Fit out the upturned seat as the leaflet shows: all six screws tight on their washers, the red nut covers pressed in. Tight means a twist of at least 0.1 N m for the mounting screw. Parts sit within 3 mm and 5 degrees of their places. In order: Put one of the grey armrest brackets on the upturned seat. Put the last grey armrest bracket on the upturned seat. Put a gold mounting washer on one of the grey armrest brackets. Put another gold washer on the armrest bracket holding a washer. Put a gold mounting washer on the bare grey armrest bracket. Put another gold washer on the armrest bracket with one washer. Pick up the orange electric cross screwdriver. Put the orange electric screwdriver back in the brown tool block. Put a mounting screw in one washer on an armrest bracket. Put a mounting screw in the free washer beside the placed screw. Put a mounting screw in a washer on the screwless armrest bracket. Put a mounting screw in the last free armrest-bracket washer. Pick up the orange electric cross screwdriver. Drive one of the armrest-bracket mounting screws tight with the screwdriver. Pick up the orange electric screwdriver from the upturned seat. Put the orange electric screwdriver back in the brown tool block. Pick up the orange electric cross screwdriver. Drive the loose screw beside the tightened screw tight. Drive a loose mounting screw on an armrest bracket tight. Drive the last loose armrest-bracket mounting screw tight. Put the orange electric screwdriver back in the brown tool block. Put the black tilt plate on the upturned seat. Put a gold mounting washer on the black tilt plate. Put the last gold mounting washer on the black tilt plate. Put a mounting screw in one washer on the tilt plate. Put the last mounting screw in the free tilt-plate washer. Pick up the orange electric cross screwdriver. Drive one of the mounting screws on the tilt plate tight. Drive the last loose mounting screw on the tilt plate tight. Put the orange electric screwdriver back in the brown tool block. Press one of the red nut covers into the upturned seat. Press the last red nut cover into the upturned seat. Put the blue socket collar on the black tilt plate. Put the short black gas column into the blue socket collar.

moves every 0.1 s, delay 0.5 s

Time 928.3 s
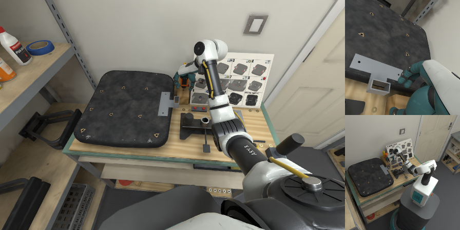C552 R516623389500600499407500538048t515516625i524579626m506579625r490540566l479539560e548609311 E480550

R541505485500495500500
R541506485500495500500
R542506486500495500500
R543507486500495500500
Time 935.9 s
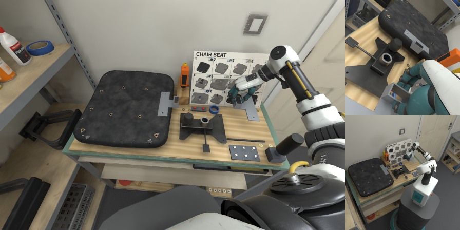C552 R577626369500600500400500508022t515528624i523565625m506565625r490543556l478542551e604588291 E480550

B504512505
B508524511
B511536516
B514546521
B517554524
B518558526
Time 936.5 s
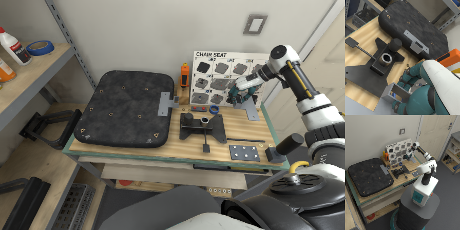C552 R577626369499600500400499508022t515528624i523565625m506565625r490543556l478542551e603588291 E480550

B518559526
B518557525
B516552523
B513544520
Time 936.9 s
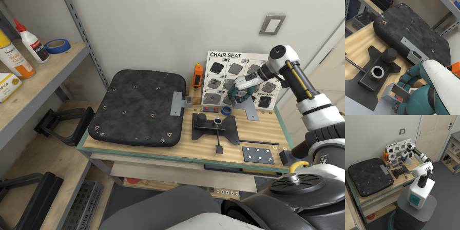C552 R568622368499600500400499506022t515528624i523565625m506565625r490543556l478542551e595583290 E480550

B511534516
B508522510
B503509505
B502500511
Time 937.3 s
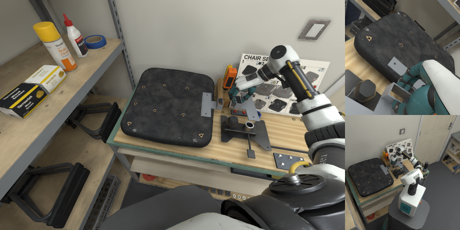C551 R573621373500600499400500506022t515528624i523565625m506565625r490543556l478542551e601583295 E480550

B504494526
B507491543
B510489553
R494498501500499499500 B511489557
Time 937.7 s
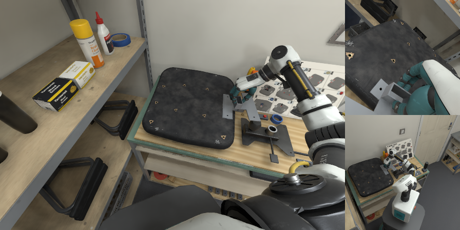C552 R583620371500600500400500507022t515528624i523565625m506565625r490543556l478542551e610582293 E480550

B510491550
R498497498 B507493537
B503496519
hold
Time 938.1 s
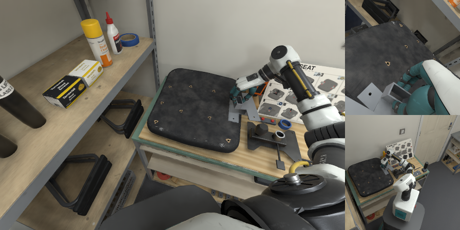C551 R574625372499600500400499505022t515528624i523565625m506565625r490543556l478542551e601586295 E480550

hold
hold
hold
hold
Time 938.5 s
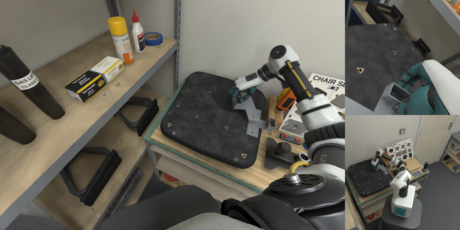C551 R572622373500600499400500505022t515528624i523565625m506565625r490543556l478542551e600583295 E480550

hold
hold
hold
R491497502500502500500
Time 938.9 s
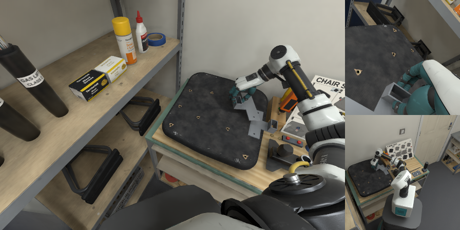C551 R576620370500600500400500506022t515528624i523565625m506565625r490543556l478542551e602581292 E480550

R482498507500503500500
R471498513500505500500
R464498517500507499500
R458497519500508499500
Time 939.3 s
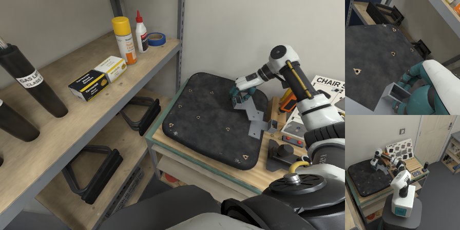C551 R576620370500600500400500506022t515528624i523565625m506565625r490543556l478542551e602582292 E480550

R457497519501508499500
R456497519501508500500
R455498519500508500500
R456499519500508500500
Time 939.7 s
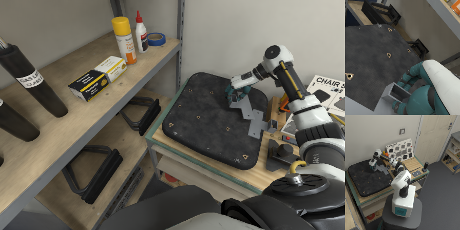C551 R570620373499600499401499511022t515528624i523565625m506565625r490543556l478542551e597586295 E480550

R456499520501508499500
R456498519501509499500
R456496517501509499500
R457497517501508500500
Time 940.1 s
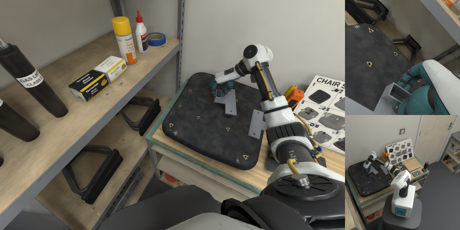C551 R553620381499600500402500522022t515528624i523565625m506565625r490543556l478542551e583595302 E480550

R457501518500507500500
R457506519500506500500
R459510519501505499500
R465514516501504499500
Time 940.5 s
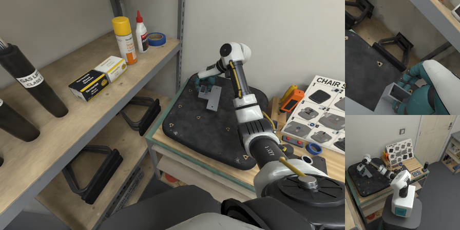C551 R535621390500600499406500533022t515528624i523565625m506565625r490543556l478542551e563600310 E480550

R472516512
R481514508
R487509506t501528489i499486495
R493504502
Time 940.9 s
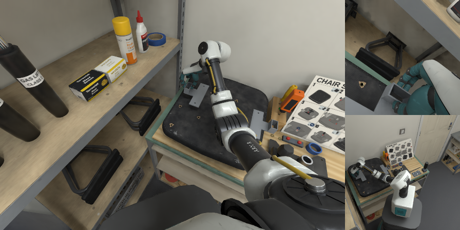C551 R518622398499600499410500543022t515528624i523565625m506565625r490543556l478542551e545599314 E480550

R497499500
hold
Rt503529489
hold
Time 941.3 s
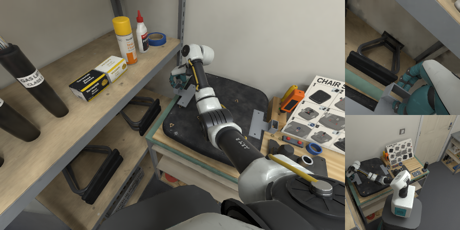C551 R506629403500600499411500546022t515528624i523565625m506565625r490543556l478542551e534595317 E480550

R499499498
R499500497500501500500
R498501496
R498502496500502500500
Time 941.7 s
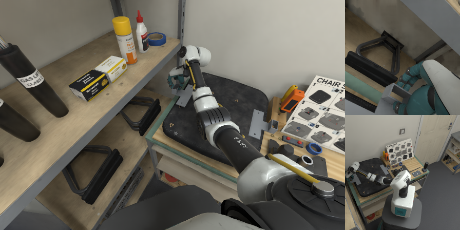C551 R505630405500600500411500546022t514528624i523565625m506565625r490543556l478542551e533595317 E480550

R498502497
R498503497
R498503498500501499500t504529489
R498503498
R499501498
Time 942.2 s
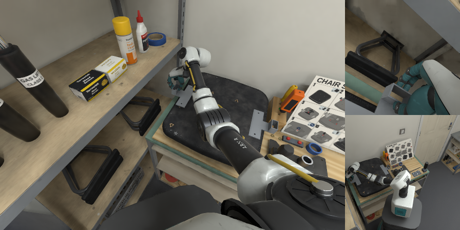C551 R504631404499600500412500547022t514528624i523565625m506565625r490543556l478542551e533596316 E480550

R499501498
hold
R499500499
R500500499
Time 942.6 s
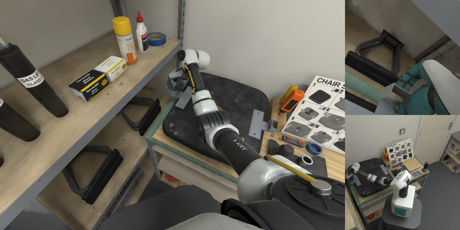C551 R504633404499600500412500548022t514528624i523565625m506565625r490543556l478542551e532597315 E480550

hold
R500499499
Rt504530489m499486495
hold
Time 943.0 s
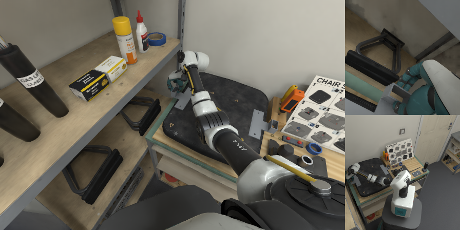C551 R504635403500600500413500549022t514528624i523565625m506565625r490543556l478542551e532597315 E480550

hold
hold
hold
R499498498t504529489
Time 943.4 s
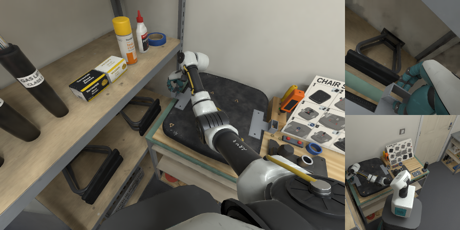C551 R504635404500600500413500549022t514528624i524565625m506565625r490543556l478542551e532597315 E480550

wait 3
R500498498500499500500
R500498499
hold
hold
R499498500500499500500
hold
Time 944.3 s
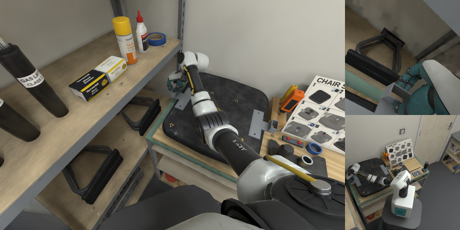C551 R504636404500600500413500549022t514528624i523565625m505565625r490543556l478542551e532597315 E480550

hold
hold
R499497499
hold
